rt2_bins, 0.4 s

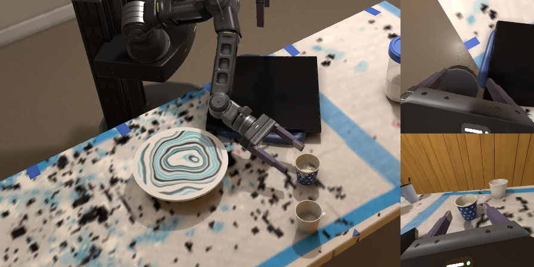R 631 -599 61, 87 -39 -30, -41 -91 0, 88. L 461 -33 155, 0 0 -100, 0 -100 0, 110. Camera 725 -1697 1298, -22 66 -71, 97 23 -8

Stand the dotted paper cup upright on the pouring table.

0 117 134 145 128 128 127 51 128 128 128 128 128 128 0
